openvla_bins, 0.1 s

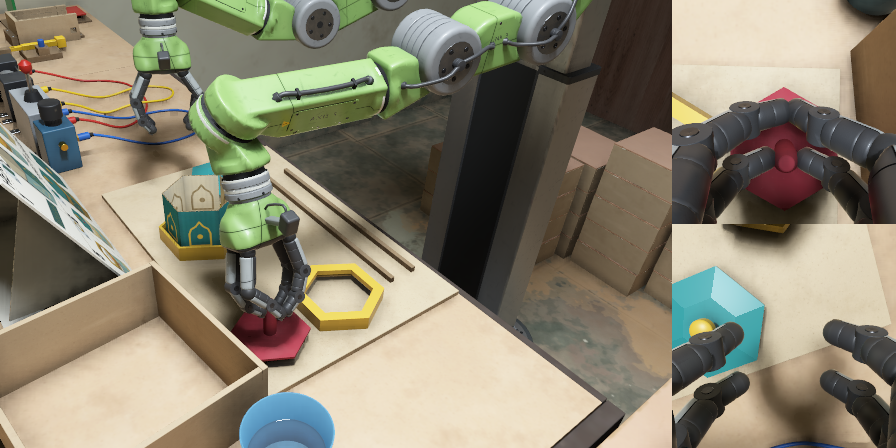R -294 -181 1059, 0 89 45, -94 14 -30, 48, tips 18 -32 147, 18 32 147, -18 32 147, -18 -32 146. L -77 107 782, 20 94 26, -78 32 -53, 0, tips 18 7 144, 18 -3 143, -18 -12 146, -18 16 146. Base. Camera 634, 7 -81 -58

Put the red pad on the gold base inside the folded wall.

128 128 128 128 128 128 97 128 128 128 128 128 128 128 128 128 128 128 128 128 124 125 128 128 128 0 128 128 128 128 128 128 128 128 128 128 128 128 128 128 128
